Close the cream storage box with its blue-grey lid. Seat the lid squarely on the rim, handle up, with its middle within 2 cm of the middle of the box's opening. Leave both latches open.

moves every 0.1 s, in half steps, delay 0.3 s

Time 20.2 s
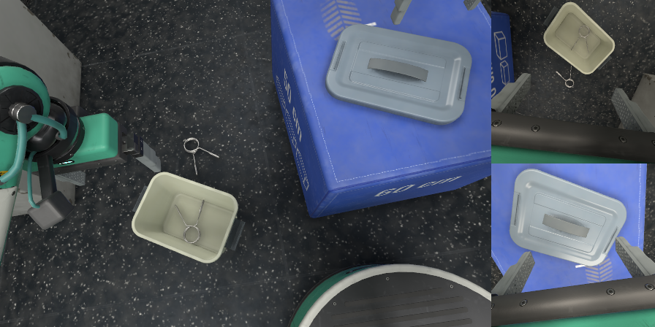C571 R565606349501600500401501484110e637589303 L440606283501600500401501485110e410588203

R501498498 L501498498
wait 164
R513500501502500501500 L523502512500496500500e503496519
R523500503506500501500e527492499 L548508525500492500495e504492535
R530502507508500501500e542482499 L567514536500486500500e511488551
R532500507511500500500e547478497 L578518541502482501497e515484561
R536500507511500500500e550478496 L586520547502480501500e519482567
R541500507511500500500e552476492 L589520550500480500497e522480575
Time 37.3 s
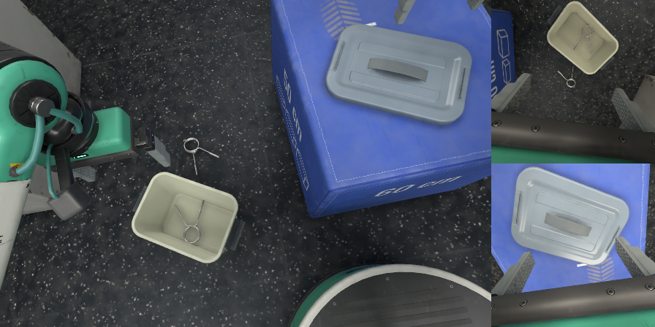C571 R568606350501600503401501484110e643587303 L447608287501600500402501480105e411586210

R544500509511500500500e554476491 L591520551500480500500e532488582
R546504509511500500500e555478489 L592520549500480500497e535490579
R548502510510500502500e552488486 L592520549503480499500e540496579
R551502509510500502500 L591518551503480499496
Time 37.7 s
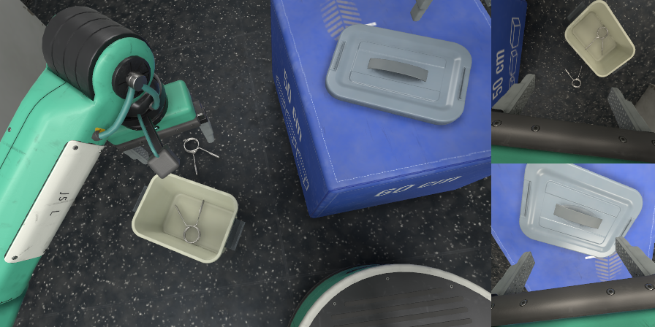C571 R576607352500599511401502484110e654582301 L466613298500600500406500466099e416582226

R550504511511500500500 L591520551500480500500
R550504511511500500500 L591522551500480500497
R550502511513500501500 L591522551502480501500
R551500509513500501500 L592520549503480499497
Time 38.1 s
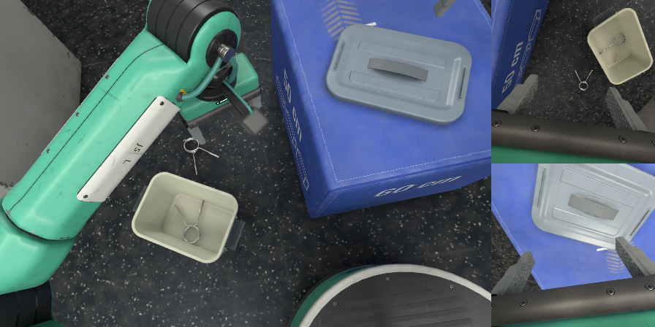C571 R587608355500598519401503484110e665581298 L486617309500600500412500452092e426583243

R548500510511500500500 L592520549503480499500
R546502509511500500500 L590522548500480500497
R544502509512500499500 L589522550500480500500
R542500508512500499500 L589520550502480501496
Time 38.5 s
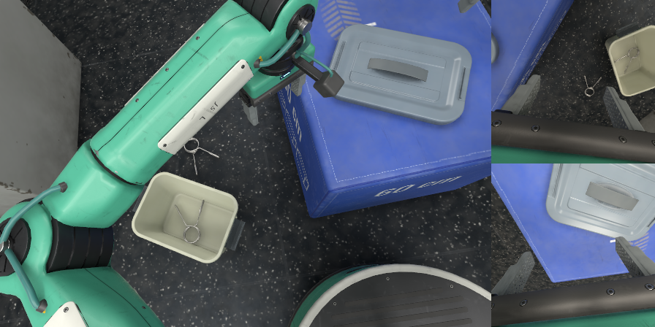C571 R598609358499596528401503484110e675582294 L506622320500600500421500439086e441586259

R538500508513500501500e536498479 L589520550503482499500
R538500508513500501500 L591520551503480499497
R535498509511500500500 L589520550502480501500
R532500507511500500500 L589520550502480501497
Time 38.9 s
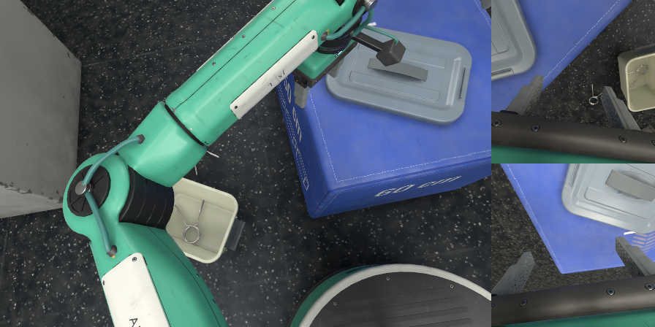C571 R607610360499593536401505484110e684583289 L526628331500600499431499427079e459588272

R530500507511500500500 L586520549503480499500
R528498506511500500500 L582518547503480499500
R524498504511500500500 L575516544503480499500
R522498505513500501500 L566514538503480499496
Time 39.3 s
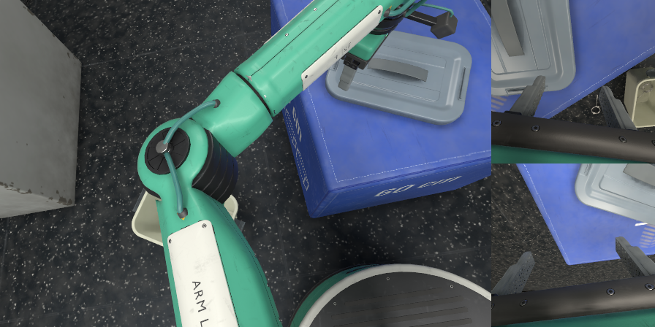C571 R615610362498590544401506485110e690583284 L546633343499600499444499417073e481588280

R520498504513500501500 L555512533503480499500
R518498504512500499500 L549510528501482498500
R516498503509500500500 L540508524501486498500
R512498503506500501500 L530506517502490501500
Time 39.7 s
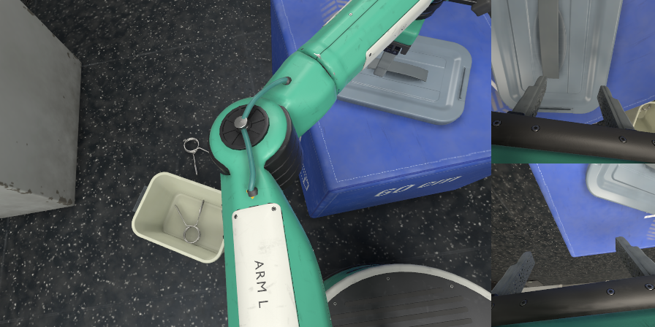C571 R621610364498586551401506486110e695584280 L562637352500600500457500410069e500587284

R506498501 L516502509502494501500
hold
hold
hold
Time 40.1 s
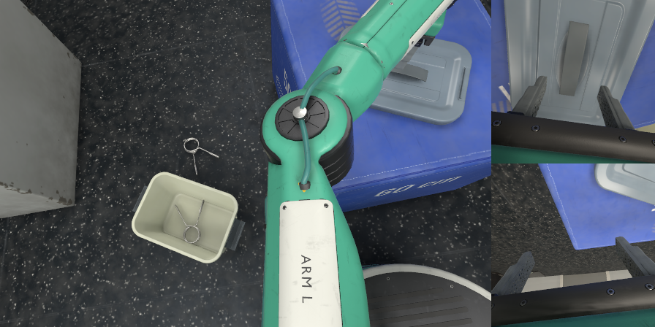C571 R624610365498583556401507486110e698585278 L571639356499600499466499406069e512586284

hold
hold
R499496497 L499496497
R499494497 L497496497
hold
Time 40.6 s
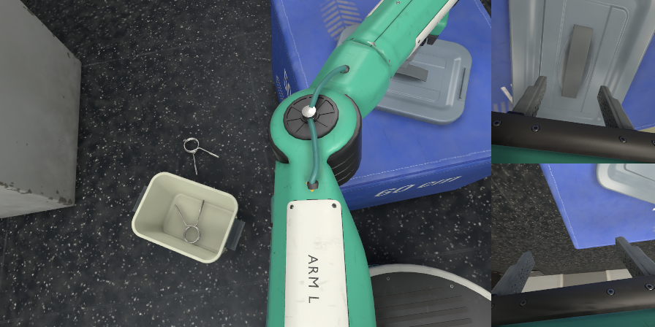C571 R624611365498583556401507486110e698585278 L571639357500600500466500406069e511586284

hold
R498498499
hold
hold
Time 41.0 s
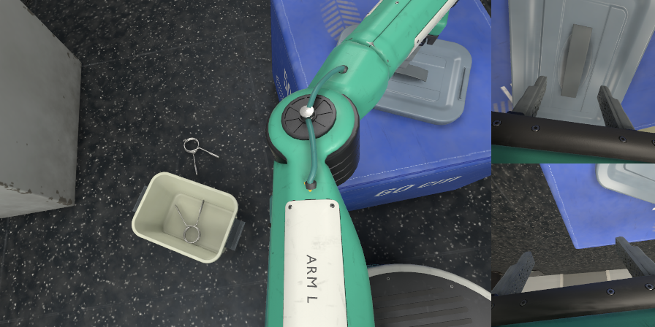C571 R624610364498583556401507486110e698585278 L571639356500600500466500406069e511586284

hold
hold
hold
hold
hold
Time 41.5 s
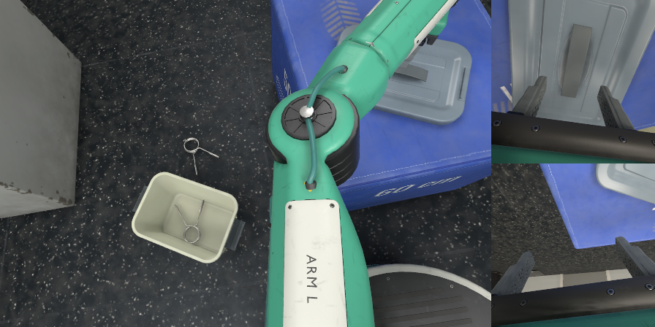C571 R624610365498583556401507486110e698585278 L571639356500600500466500406069e511586284

hold
hold
hold
hold
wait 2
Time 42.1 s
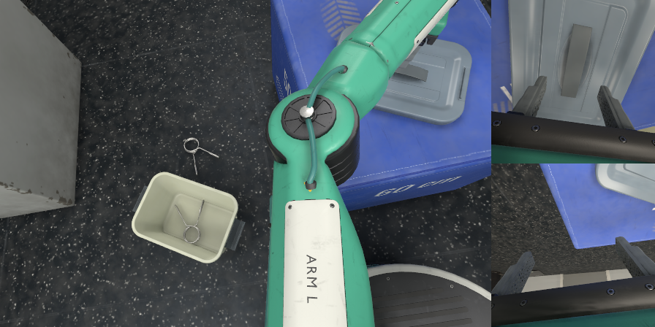C571 R624610365498583556401507486110e698585278 L571639356500600500466500406069e511586284

hold
hold
hold
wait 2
L503516497500500500492
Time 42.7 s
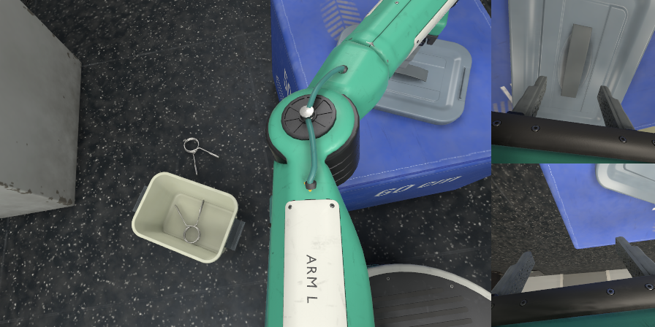C571 R624610365498583556401507486110e698585278 L571639356500600500466500406069e511586284

L507534494500502500486
L507542494
L504538495501502498496
L502534496
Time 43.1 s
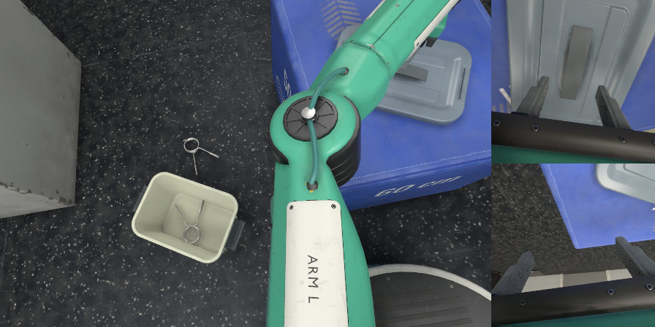C571 R624610364498583556401507486110e698585278 L571643356500600500466500406055e512588284

L499528497502500501497
L501522498
L501518498
hold
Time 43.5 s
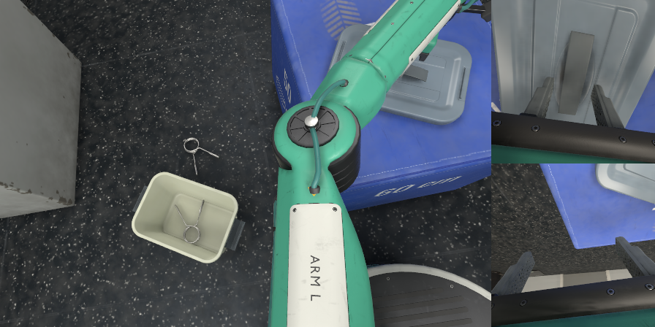C571 R624610365498583556401507486110e698585278 L572651356500600500465500406048e512591283

hold
L499498497500500500460
L499498497500500500460
L499498497501500498471
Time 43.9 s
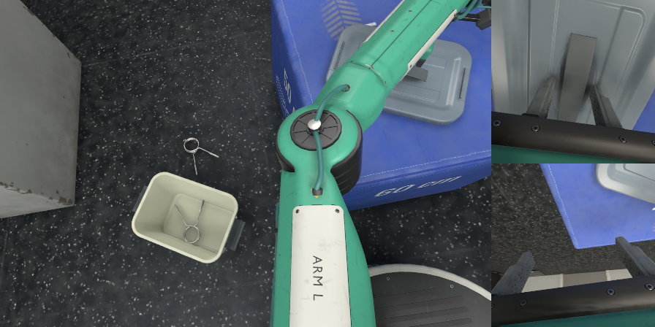C571 R624610364498583556401507486110e698585278 L572653355500600500465500406048e513593283

hold
L498498499
L500498500500500500500
hold
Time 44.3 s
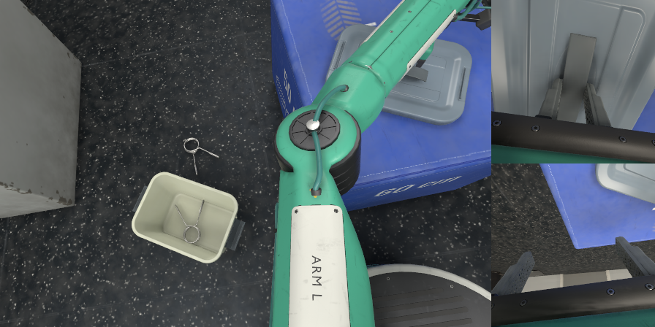C571 R624610364498583556401507486110e698585278 L572653355500600500465500406029e513593283

hold
hold
L499476497
L497456497
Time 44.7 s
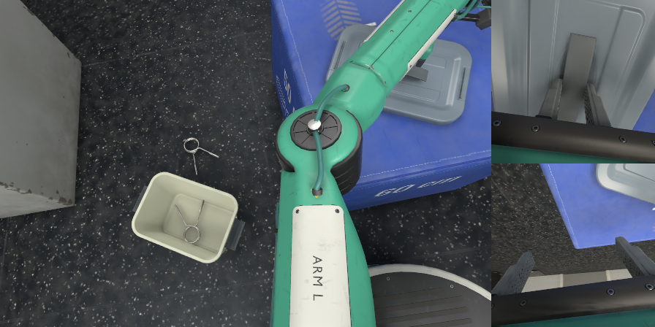C571 R624610364498583556401507486110e698585278 L572653355500600500465500406029e513593283

L493444495
L488448493e485486504
L481454489e477492503
L479464489
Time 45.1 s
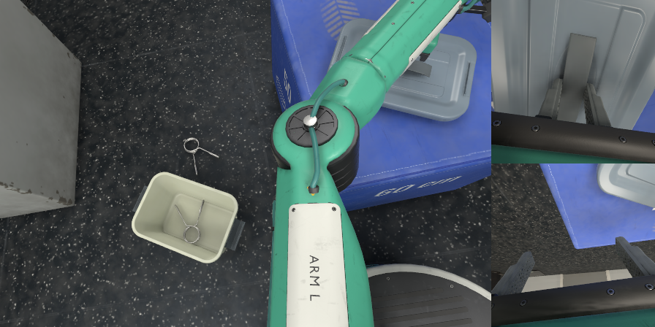C571 R624610364498583556401507486110e698585278 L572646355500600500465500406029e511589284

L486478492
hold
hold
hold
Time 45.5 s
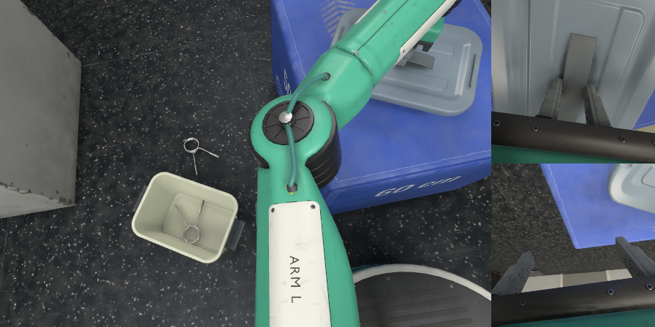C571 R624610364498583556401507486110e698585278 L568639353500600500465500406029e505588284

hold
hold
hold
hold
L478498486
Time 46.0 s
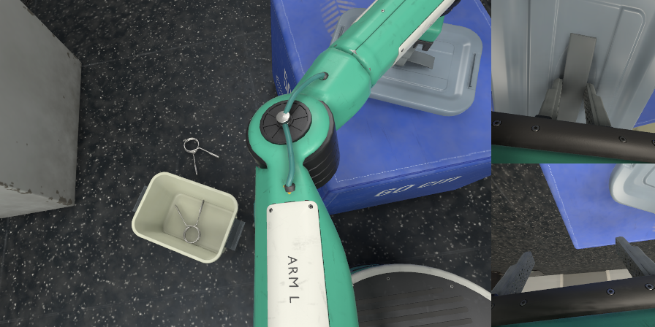C571 R624610365498583556401507486110e698585278 L568639353500600500465500406029e505588284

L453498473
L429500462
L421500456
L412500452
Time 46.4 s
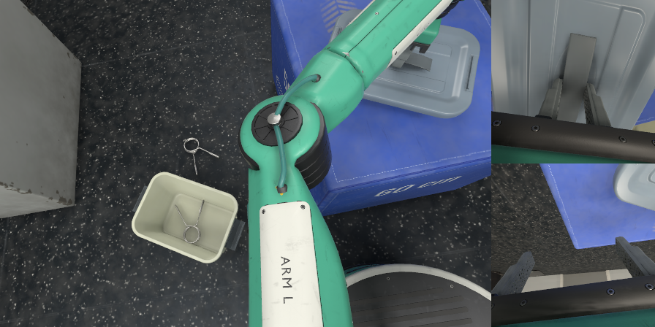C571 R624610365498583556401507486110e698585278 L563639351500600501465501406029e498589283

L406500450
L403500447
L405500447e406518456
L404500449
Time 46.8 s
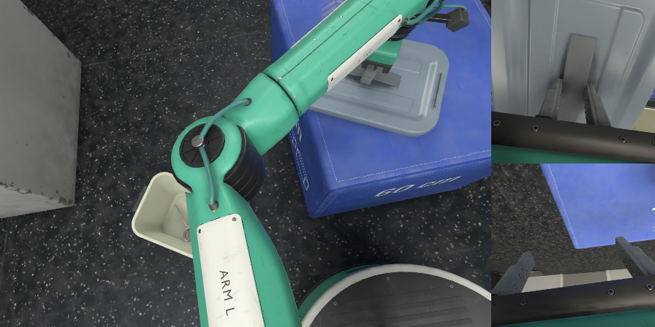C571 R624610364498583556401507486110e698585278 L545639341500600501465501406029e475592278

L403502448
L405500447
L405500447
L404500449
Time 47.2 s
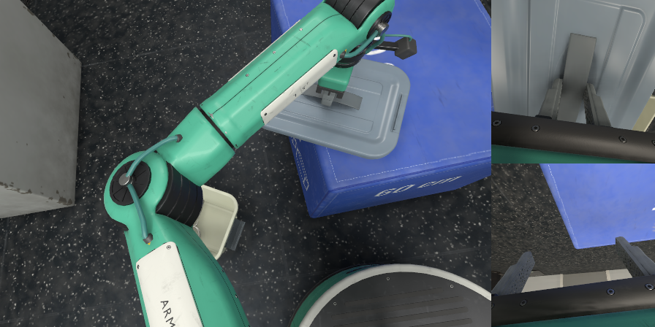C571 R624610365498583556401507486110e698585278 L524640330500600501465501406029e455595267

L404500449
L407506448
L407512448
L408522451
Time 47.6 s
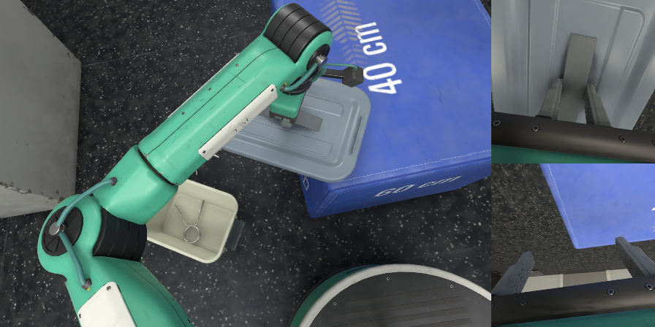C571 R624610364498583556401507486110e698585278 L504640319500600501465501406029e437595253

L412532452
L419546456
L423556457
L428564460
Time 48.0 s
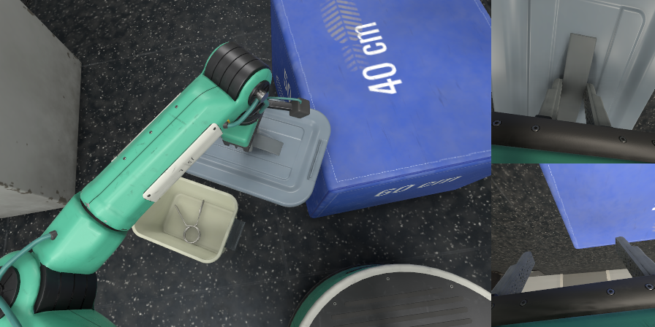C571 R624610364498583556401507486110e698585278 L484646308500600501465501406029e424594236

L431568463
L433572464
L433572464
L435572465
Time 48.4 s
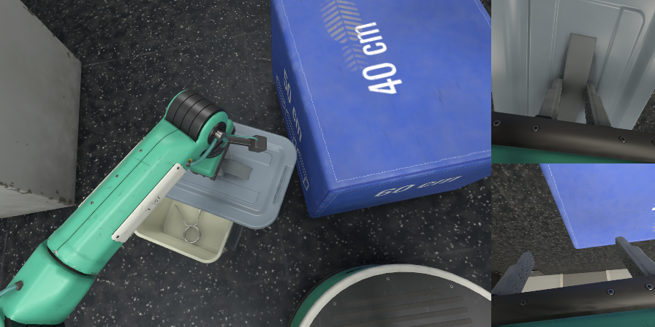C571 R624610364498583556401507486110e698585278 L468660300500600501465501406029e417596221

L435572465
L437570464
L440566467
L446558470
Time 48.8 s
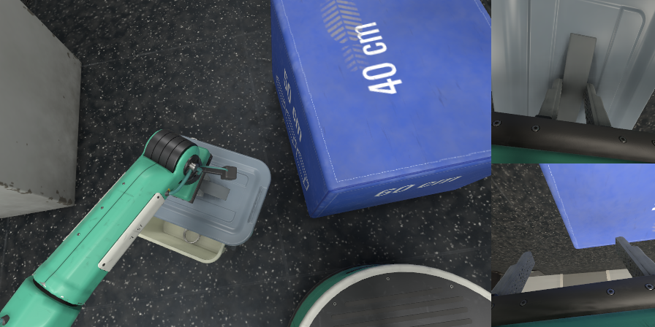C571 R624610364498583556401507486110e698585278 L453677292500600500465500406029e414597210

L450552474
L458544477
L463538479
L470530483
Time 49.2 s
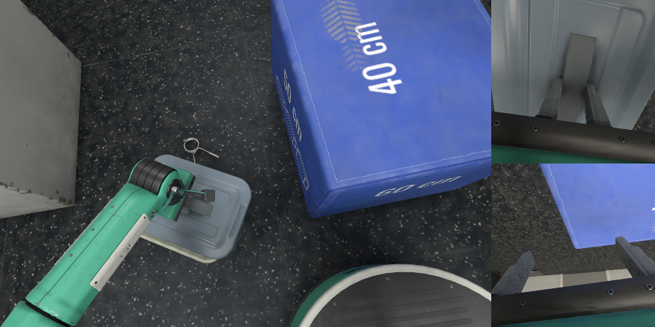C571 R624610364498583556401507486110e698585278 L441690286500600501465501406029e412598204

L477524488
L488512493
hold
hold
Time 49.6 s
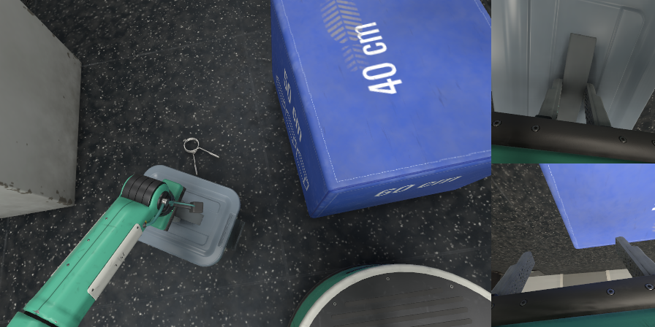C571 R624610364498583556401507486110e698585278 L434698282500600501465501406029e412599202

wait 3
L502496501
L504496502
hold
hold
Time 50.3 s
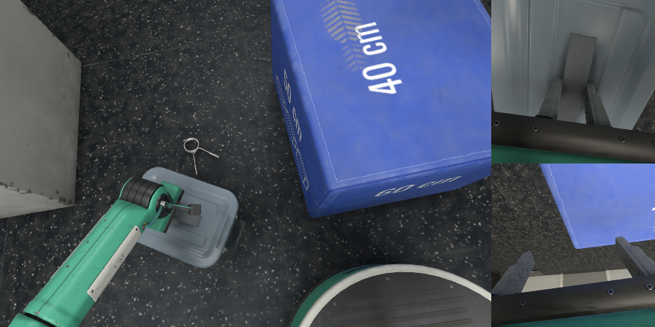C571 R624610364498583556401507486110e697585278 L434699282500600501465501406029e412599202

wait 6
L500498500
hold
hold
hold
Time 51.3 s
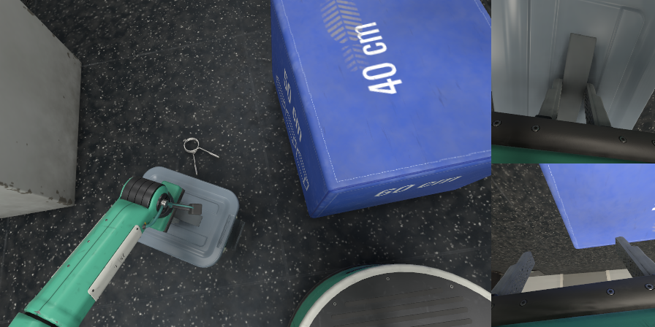C571 R624610364498583556401507486110e698585278 L434699282500600501465501406029e412599202

hold
hold
L497512503
L495526507
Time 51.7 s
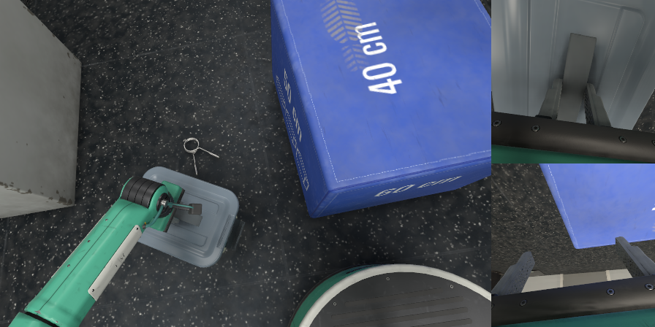C571 R624610364498583556401507486110e698585278 L434699282500600501465501406029e412599202

L496532505
L496530505
L497528503
L500526500
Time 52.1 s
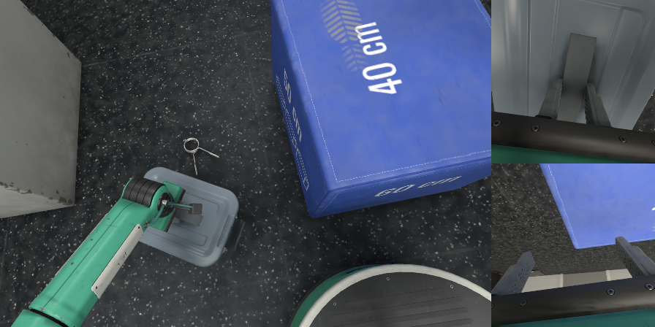C571 R624610364498583556401507486110e698585278 L434703283500600500465500406029e414602204

L500522500
L500516500
L500512500
L500510500
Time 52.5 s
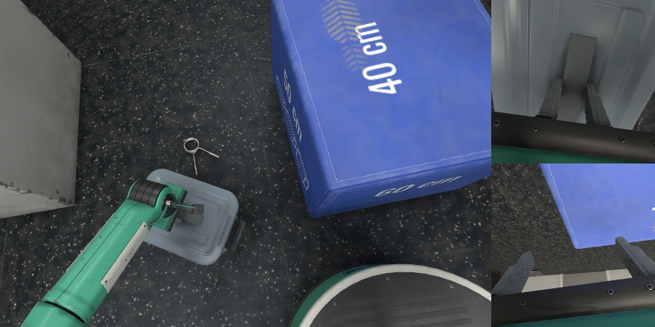C571 R624610364498583556401507486110e697585278 L433710283500600500465500406029e415605206

hold
hold
L501498498
hold
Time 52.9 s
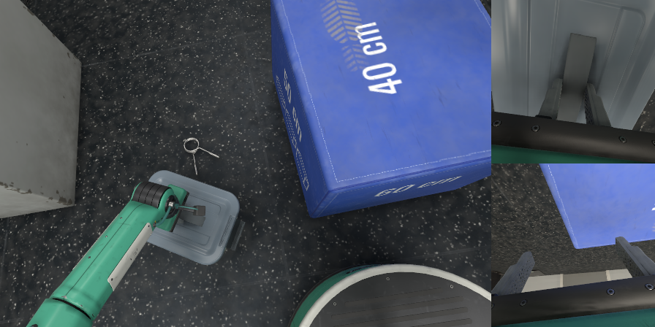C571 R624610364498583556401507486110e698585278 L433713284500600501465501406029e416606206

hold
L501500498
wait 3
L500500500500500500514
L500500500500500500506
hold
L501498498
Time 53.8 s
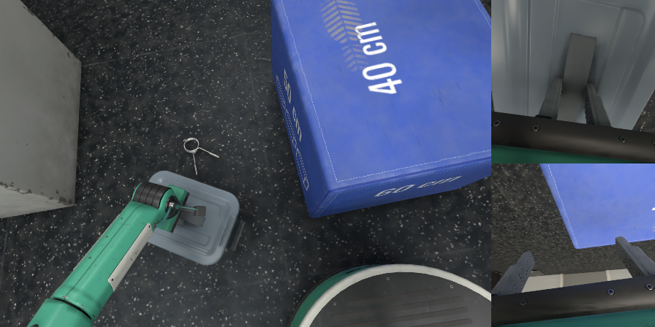C571 R624610364498583556401507486110e697585278 L433713283500600501465501406032e416606206

L501490498
L500468500
L500442500500500500533
L500424500
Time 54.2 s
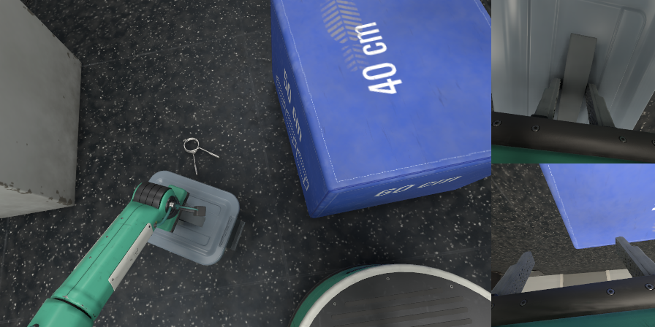C571 R624610364498583556401507486110e697585278 L433712283500600500465500406035e416606206

L500416500500500500540
L501418498500500500539
L501426498500500500531
L502436501
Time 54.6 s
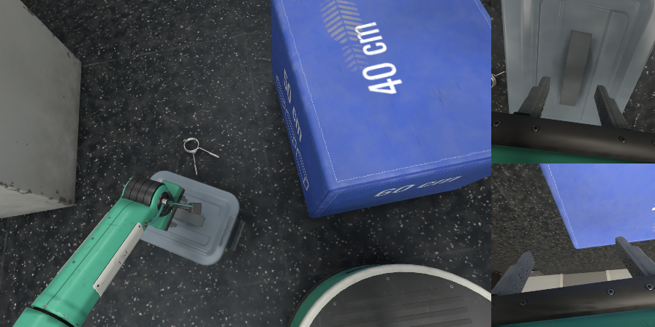C571 R624610364498583556401507486110e697585278 L433698283500600501465501406079e412599202

L500450500
L501472498
hold
hold
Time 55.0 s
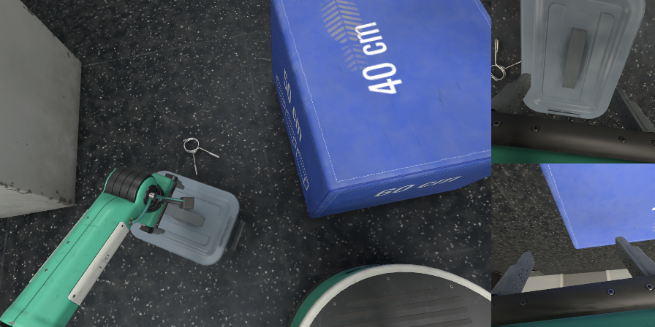C571 R624610364498583556401507486110e698585278 L433684283500600501465501406110e410594199

hold
hold
hold
hold
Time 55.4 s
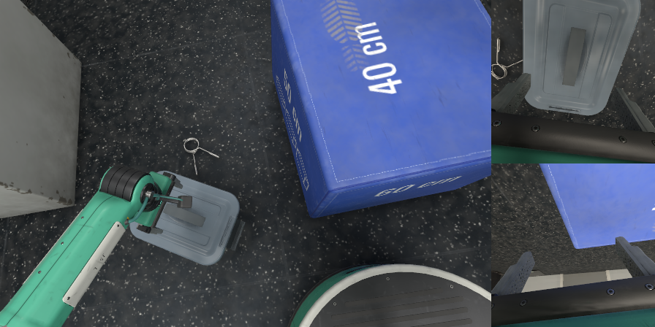C571 R624610364498583556401507486110e697585278 L433683283500600500465500406110e410593199

hold
hold
hold
hold
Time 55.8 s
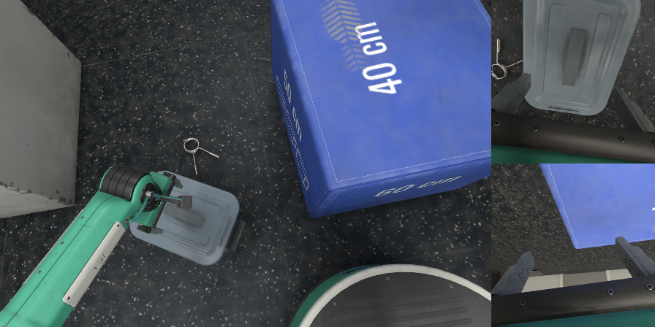C571 R624610364498583556401507486110e697585278 L433683283500600500465500406110e410593199

hold
hold
hold
hold
hold
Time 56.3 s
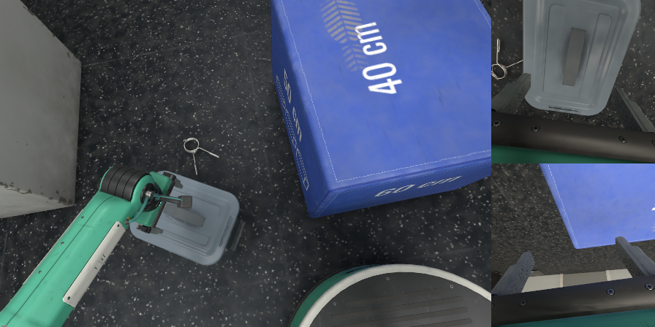C571 R624610364498583556401507486110e697585278 L433683283500600500465500406110e410593199

hold
hold
hold
hold
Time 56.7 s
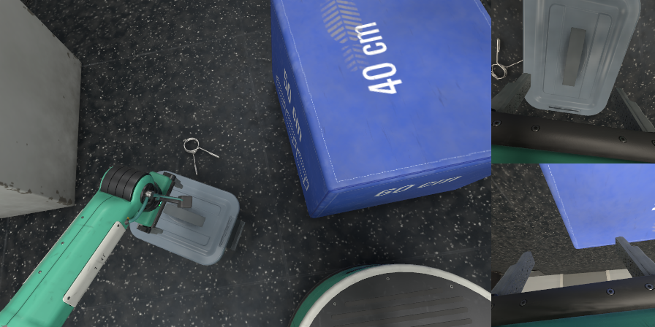C571 R624610364498583556401507486110e697585278 L433683283500600500465500406110e410593199

done
